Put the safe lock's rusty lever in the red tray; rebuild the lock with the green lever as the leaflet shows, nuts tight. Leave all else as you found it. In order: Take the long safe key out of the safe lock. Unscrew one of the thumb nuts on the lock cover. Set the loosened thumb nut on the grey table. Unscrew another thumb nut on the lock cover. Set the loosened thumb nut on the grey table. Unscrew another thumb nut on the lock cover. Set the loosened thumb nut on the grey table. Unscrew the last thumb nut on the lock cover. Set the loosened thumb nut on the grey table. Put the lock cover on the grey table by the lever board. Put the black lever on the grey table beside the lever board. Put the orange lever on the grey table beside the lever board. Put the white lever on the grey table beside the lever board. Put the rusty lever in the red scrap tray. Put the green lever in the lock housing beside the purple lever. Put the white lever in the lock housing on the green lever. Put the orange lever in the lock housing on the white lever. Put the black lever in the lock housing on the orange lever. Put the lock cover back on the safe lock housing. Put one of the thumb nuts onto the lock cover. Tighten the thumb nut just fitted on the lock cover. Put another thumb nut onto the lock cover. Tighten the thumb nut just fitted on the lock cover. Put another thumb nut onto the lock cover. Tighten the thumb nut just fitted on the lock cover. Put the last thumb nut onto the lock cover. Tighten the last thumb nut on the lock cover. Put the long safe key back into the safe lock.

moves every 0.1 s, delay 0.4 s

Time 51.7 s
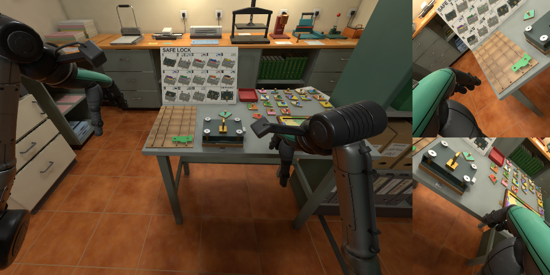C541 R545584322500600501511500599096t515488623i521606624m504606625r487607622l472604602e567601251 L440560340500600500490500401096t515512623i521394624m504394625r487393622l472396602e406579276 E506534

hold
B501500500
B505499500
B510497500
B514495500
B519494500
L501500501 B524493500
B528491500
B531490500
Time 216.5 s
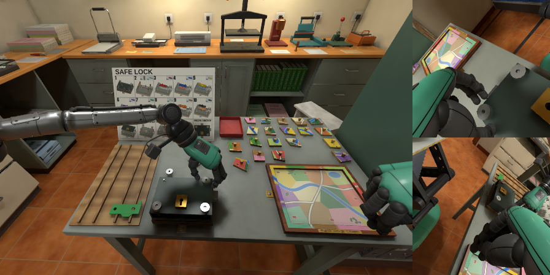C541 R573577281500600500400500508000t515558619i522545623m505540620r490542557l479542552e622567214 L499607327500600500415500552038t515480624i524426625m507427625r490460566l478461560e413541297 E506534

L500500500501552501500e548493509
L500500501501552501500e544492506
L500499501501552502500e538492503
L500500502502545502500e528493501
L500499502502532501500t500496500i500503500m500503500r500500499l501500499
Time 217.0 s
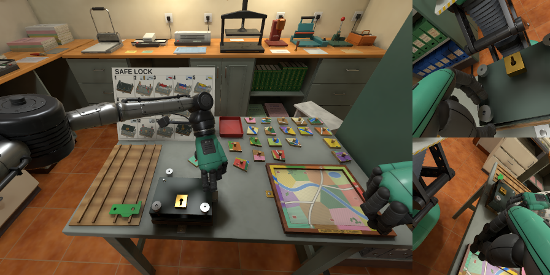C541 R573577281500600500400500508000t515558619i522545623m505540620r490542557l479542552e622567214 L499607326502600500483501598038t515480624i524426625m507427625r490460566l478461560e431542303 E506534

L499499501501518501500t500499500i500502500m500502500r501500500l501500500
L499499501501508501500t500499500r501500500
Lt500494499i500503499m500503499r500500499l500500499
Lt500500501i500501500m500501500r499500500l500501500
L500500500t500497500i500502500m500502500r499500499l500500499
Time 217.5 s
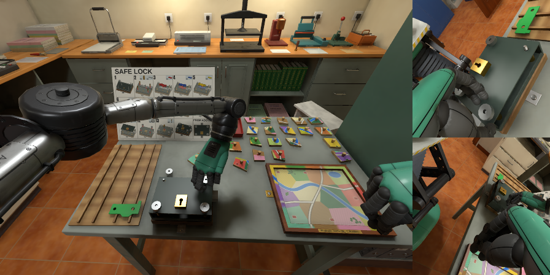C541 R573577281500600500400500508000t515558619i522545623m505540620r490542557l479542552e622567214 L499607326501600499556500583034t515478624i524428625m507429625r490460566l479461559e448539305 E506534

Lt500501501i500500501r500500501l500500501
Lt500496500i500504500m500505500
Lt500496500i500505500
Lt500495500i500506500m500505500
Lt500496500i500505500m500505500
Lt500501500i500505500m500505500
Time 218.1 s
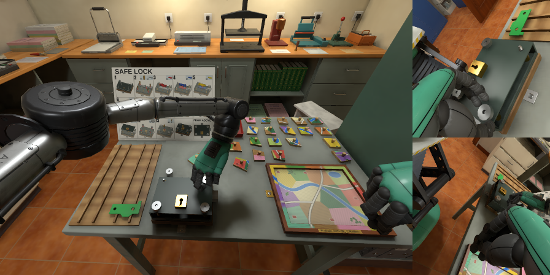C541 R573577281500600500400500508000t515558619i522545623m505540620r490542557l479542552e622567214 L499607326501600500558500581028t515475624i524431626m507432625r490460566l479461560e448539305 E506534

Lt500501500i500506500m499500500
Lt500498499i500501499m500501499
Lt500493499i499502499m500503499r500500499l500500499
Lt500490498i499503498m500505498r500500497l500500497
Lt500493499l501500497
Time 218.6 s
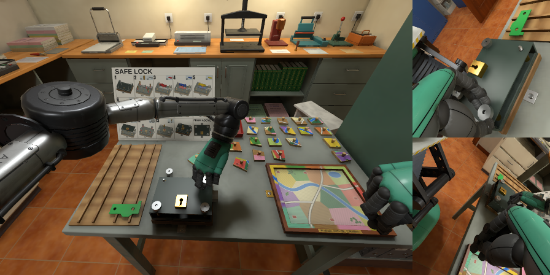C541 R573577281500600500400500508000t515558619i522545623m505540620r490542557l479542552e622567214 L499607326500600500558500582020t515473625i524439626m506437626r490460566l479461560e448539305 E506534

Lt501493498i499504499r500500497
Lr500500497l501499497
L500499500500494500500r500500497
L501499500500486500500r500500497l500500498
L500499500500476500500r500500497l500500498
L500500499500468500500e484502500
L500500500500464500500t500493498r500499498l500499498e479501499
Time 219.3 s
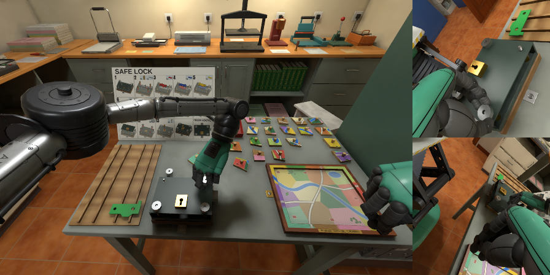C541 R573577281500600500400500508000t515558619i522545623m505540620r490542557l479542552e622567214 L499607326500600500557500582018t515471624i524439625m506437625r490460562l479460555e448539305 E506534

L500499500500464500500e475502498
L500499500500464499500l500499499e472503497
L500500500500464499500r499499499l500499499e470502496
L500500500500464500500e468500494
L500500500500464500500t501491498i499505498m500506498r500499499e467500493
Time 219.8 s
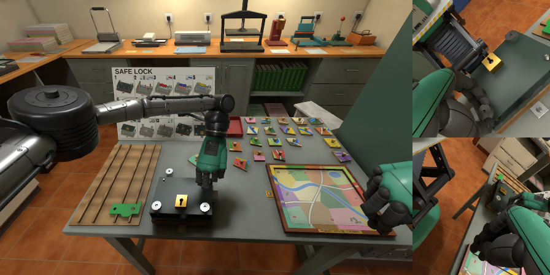C541 R573577281500600500400500508000t515558619i522545623m505540620r490542557l479542552e622567214 L499607326500600500510500600017t515470624i524439625m506437625r490460558l479460552e439541304 E506534

L500500500500464499500t501490498r500499499e466499491
L500500500500464499500t501491498e467497489
L499499500500464500500t501489497r500499499e468496488
L499500501500464500500t501491498i500504499e470494487
L500500501500463499500t501490498e472492486
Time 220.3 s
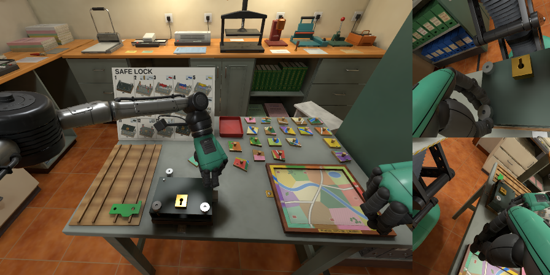C541 R573576281500600500400500508000t515558619i522545623m505540620r490542557l479542552e622567214 L499607327499600500446499584017t515471624i523439625m506438625r490458557l478458551e423540301 E506534

L500499500500463499500t502489498i499505499m499506498e475489486
L500500500500464500500t501491498i499504499e480486488
L500500500500464500500t501490497i499505498e486482491
L500500500500465500500
L500500500500467500500
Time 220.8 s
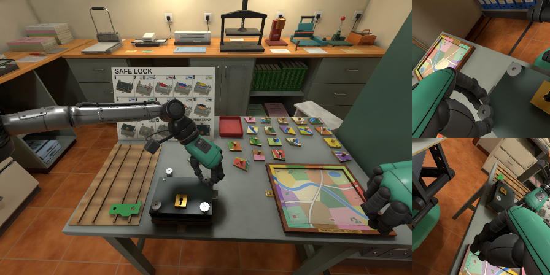C541 R573577281500600500400500508000t515558619i522545623m505540620r490542557l479542552e622567214 L499607327500600500406500533017t515470624i524439625m507438625r490457556l478458551e408537294 E506534

L499500500500468500500e500482497
L500500499500469500500e496500497
L500500500500468500500e494516498
L499501501500465500500
L499501501500464500500
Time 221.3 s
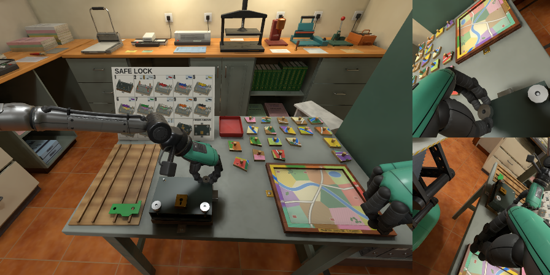C541 R573576281500600500400500508000t515558619i522545623m505540620r490542557l479542552e622567214 L499607327499600500404499471016t515470624i525439625m506438625r490457556l478458551e404526291 E506534

L500500500500463500500
L500500500500463500500
L500500500500463500500e522507513
L500500500500463501500e527505515
L500500500500463501500t503490498e530506515
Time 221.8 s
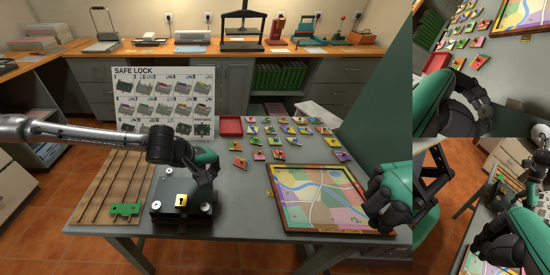C541 R573576280500600500400500508000t515558619i522545623m505540620r490542557l479542552e622567214 L498607327500600499438500422016t514469624i525439625m506438625r490457556l478458551e404533292 E506534

L500501500500463501500t503491498i498505499e531508515
L500500500500463501500e533504514
L500500500500464501500t502490497e533503512
L500500500500464500500i499506498e532506509
L500500500499463500500e530510507
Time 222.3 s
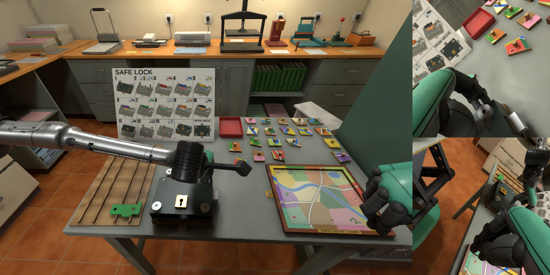C541 R573577281500600500400500508000t515558619i522545623m505540620r490542557l479542552e622568214 L498608327501600500500500400016t515469624i525439625m506438625r490457556l478458551e417538299 E506534

L500500500499463500500e530503506
L500500500499466501500i499505499e529492505
L500500500500473501500t501492498i499504499m500504498e524487503
L500500500500480500500t501491498e517490502
L500500500500490500500
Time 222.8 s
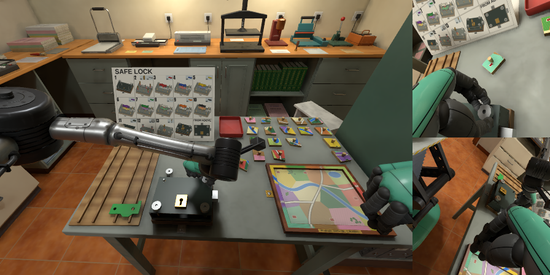C541 R573577281500600500400500508000t515558619i522545623m505540620r490542557l479542552e622567214 L498607326501600500562499422016t515470624i524439625m506439625r490457556l478458551e433540304 E506534

Lt501493499m501503499
Lt501493498
hold
hold
hold
